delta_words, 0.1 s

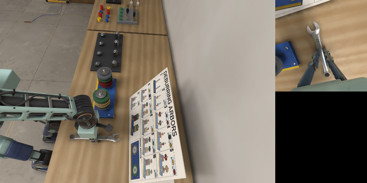R -135 737 232, 1 100 0, 2 0 -100, 19. Base. Camera 758, 7 83 56, 100 -9 0

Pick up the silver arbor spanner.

R up 29 ccw 5 close 12 B500500500
